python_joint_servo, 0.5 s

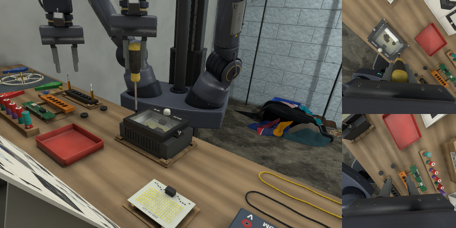R joints 25 14 40 96 -29 79 -24, 424 -232 972, 1 0 -100, 72 -69 0, 39. L joints -37 30 0 78 -16 85 62, 432 5 1015, 1 0 -100, 37 -93 0, 29. Torso joints 405. Base. Camera 978 285 1163, -86 -27 -43, -32 94 5
right.servo_j([0.435, 0.249, 0.704, 1.680, -0.507, 1.383, -0.425])
right.gripper.move(0.039)
left.servo_j([-0.651, 0.517, 0.001, 1.365, -0.284, 1.477, 1.083])
left.gripper.move(0.029)
torso.move(0.405)
base.move(0.000, 0.000, 0.000)

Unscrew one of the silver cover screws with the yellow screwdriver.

right.servo_j([0.435, 0.249, 0.705, 1.679, -0.507, 1.384, -0.425])
left.servo_j([-0.501, 0.534, 0.225, 1.363, -0.374, 1.502, 0.000])
left.gripper.move(0.000)
